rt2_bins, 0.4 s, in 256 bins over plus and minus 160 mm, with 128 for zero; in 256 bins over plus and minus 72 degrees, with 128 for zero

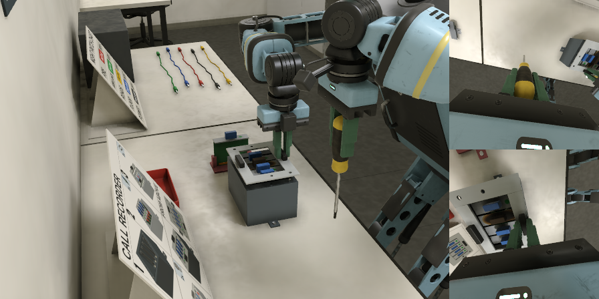R 425 9 136, 0 0 -100, -100 0 0, 11. L 436 313 312, -1 0 -100, 1 -100 0, 29. Base. Camera 794 965 702, -20 -85 -48, -97 25 -4

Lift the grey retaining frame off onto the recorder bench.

0 128 128 136 128 128 128 255 128 128 128 128 128 128 255 128 128 128
